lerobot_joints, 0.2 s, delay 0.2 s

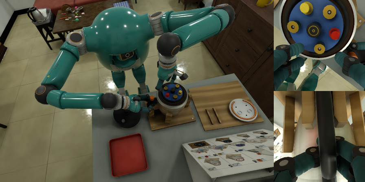R joints 101 54 -70 107 107 -34 -116, 484 97 134, 1 84 -54, -100 1 0, 0, tips 0 7 140, 12 4 143, -12 3 143. L joints 135 69 -79 105 -64 100 14, 454 162 247, -4 4 -100, 60 -80 -6, 43, tips 0 31 145, 12 -29 147, -12 -30 147. Torso joints 376. Base. Camera 798 20 784, -54 1 -84, 19 97 -11
{"right_j1.pos": 101.5, "right_j2.pos": 54.1, "right_j3.pos": -70.5, "right_j4.pos": 107.0, "right_j5.pos": 106.9, "right_j6.pos": -33.8, "right_j7.pos": -115.7, "right_grip.pos": 0, "right_thumb_x.pos": 0.0, "right_thumb_y.pos": 7.0, "right_thumb_z.pos": 139.8, "right_index_x.pos": 11.5, "right_index_y.pos": 4.2, "right_index_z.pos": 142.7, "right_middle_x.pos": -11.5, "right_middle_y.pos": 3.0, "right_middle_z.pos": 143.1, "left_j1.pos": 134.7, "left_j2.pos": 69.4, "left_j3.pos": -79.0, "left_j4.pos": 105.3, "left_j5.pos": -63.6, "left_j6.pos": 100.3, "left_j7.pos": 14.2, "left_grip.pos": 34, "left_thumb_x.pos": 0.0, "left_thumb_y.pos": 30.9, "left_thumb_z.pos": 145.4, "left_index_x.pos": 11.5, "left_index_y.pos": -29.5, "left_index_z.pos": 146.8, "left_middle_x.pos": -11.5, "left_middle_y.pos": -29.6, "left_middle_z.pos": 146.7, "t1.pos": 375.8, "forward.pos": 0.0, "left.pos": 0.0, "turn_left.pos": 0.0}

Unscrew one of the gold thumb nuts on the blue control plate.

{"right_j1.pos": 101.4, "right_j2.pos": 53.2, "right_j3.pos": -70.6, "right_j4.pos": 106.2, "right_j5.pos": 106.6, "right_j6.pos": -33.8, "right_j7.pos": -115.8, "right_grip.pos": 0, "right_thumb_x.pos": 0.0, "right_thumb_y.pos": 31.5, "right_thumb_z.pos": 118.1, "right_index_x.pos": 11.5, "right_index_y.pos": -16.3, "right_index_z.pos": 130.1, "right_middle_x.pos": -11.5, "right_middle_y.pos": -19.6, "right_middle_z.pos": 129.3, "left_j1.pos": 134.7, "left_j2.pos": 69.4, "left_j3.pos": -79.0, "left_j4.pos": 105.4, "left_j5.pos": -63.6, "left_j6.pos": 100.3, "left_j7.pos": 14.2, "left_grip.pos": 34, "left_thumb_x.pos": 0.0, "left_thumb_y.pos": 30.6, "left_thumb_z.pos": 145.6, "left_index_x.pos": 11.5, "left_index_y.pos": -30.2, "left_index_z.pos": 146.7, "left_middle_x.pos": -11.5, "left_middle_y.pos": -30.1, "left_middle_z.pos": 147.0, "t1.pos": 375.8, "forward.pos": -0.1, "left.pos": 0.1, "turn_left.pos": 0.0}
